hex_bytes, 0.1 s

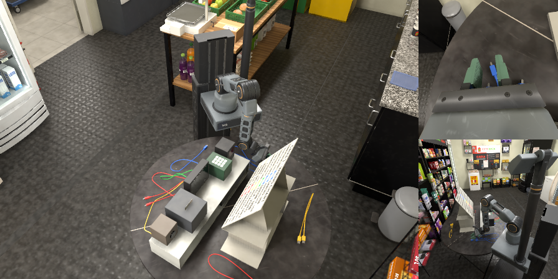R 364 1469 1261, 80 50 -34, -39 0 -92, 29. Base. Camera 1535, 1 72 70, 100 -1 0

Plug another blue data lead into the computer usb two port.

7FF7FC803800800800B2C800800800
